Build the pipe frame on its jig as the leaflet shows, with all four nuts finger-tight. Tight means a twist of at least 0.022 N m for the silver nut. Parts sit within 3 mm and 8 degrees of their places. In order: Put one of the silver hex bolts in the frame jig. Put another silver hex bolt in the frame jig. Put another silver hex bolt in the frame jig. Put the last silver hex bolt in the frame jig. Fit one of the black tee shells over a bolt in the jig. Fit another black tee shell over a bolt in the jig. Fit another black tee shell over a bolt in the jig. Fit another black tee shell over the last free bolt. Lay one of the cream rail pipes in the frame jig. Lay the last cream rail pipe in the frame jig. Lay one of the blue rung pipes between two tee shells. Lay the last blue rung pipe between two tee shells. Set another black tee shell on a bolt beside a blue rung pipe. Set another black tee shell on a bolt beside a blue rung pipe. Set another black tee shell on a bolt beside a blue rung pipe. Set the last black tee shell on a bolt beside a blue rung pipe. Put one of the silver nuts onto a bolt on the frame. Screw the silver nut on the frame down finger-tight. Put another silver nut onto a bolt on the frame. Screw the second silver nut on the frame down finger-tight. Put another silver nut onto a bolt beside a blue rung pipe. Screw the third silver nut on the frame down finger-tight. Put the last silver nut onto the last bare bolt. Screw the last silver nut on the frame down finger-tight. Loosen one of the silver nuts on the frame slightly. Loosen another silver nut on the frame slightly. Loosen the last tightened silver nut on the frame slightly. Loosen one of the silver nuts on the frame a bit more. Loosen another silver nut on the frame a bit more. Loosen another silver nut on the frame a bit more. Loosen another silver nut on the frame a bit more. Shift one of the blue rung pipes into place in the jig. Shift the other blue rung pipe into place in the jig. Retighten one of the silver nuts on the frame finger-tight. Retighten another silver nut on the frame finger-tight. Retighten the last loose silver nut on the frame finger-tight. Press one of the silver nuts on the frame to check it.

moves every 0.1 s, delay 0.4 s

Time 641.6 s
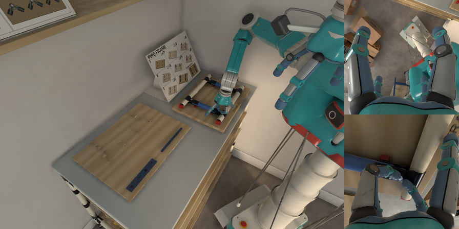C545 R563694453495600503544505410014t500486610i586500617m500513610r413500617e593596501 L562559322500600500453500588126t500573623i573500623m500427623r427500623e620539294

R500498500497556502500t500509495i506500495m500488493r493500494
R501499500497556502500t500513492i501500499m500482487r496500497
R500499500497555502500t500501500i505500496m500497499r494500495
R500498500497555503500t500496504m500507505r493500494e527534496
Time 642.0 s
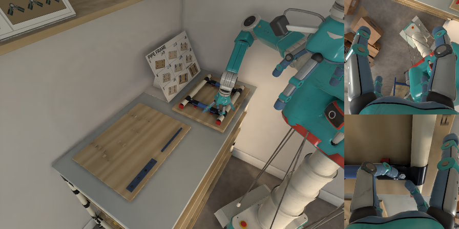C545 R562694453494600504497503400021t500482612i587500616m500517612r412500616e599603503 L562559322500600500453500588126t500573623i573500623m500427623r427500623e620539294

R500498500497556503500t500494505m500510507r495500495
R501499500497556502500
R501500500497555502500i501500499r498500498
R500500500498541502500r498500498
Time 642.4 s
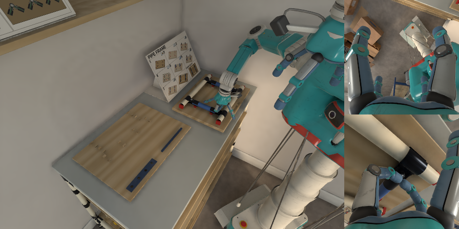C545 R562694453494600504423498437006t500489609i594500611m500508607r406500611e610616503 L562559322500600500453500588126t500573623i573500623m500427623r427500623e620539294

R500499500499518501500r498500498
Rr498500498
R501499501500500500500m500500501
Rt500501500r497500497
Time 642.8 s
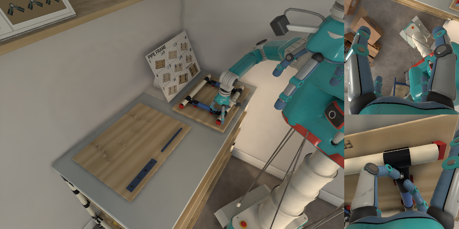C545 R562694453494600504401494508015t500486611i596500609m500514611r406500611e619630498 L562559322500600500453500588126t500573623i573500623m500427623r427500623e620539294

R500500500t500505500m500496501
R500501500
R501501500500499500500t500505500m500496501
R501501501500498500500t500500499m500496501
R500501501500498500500m500496501
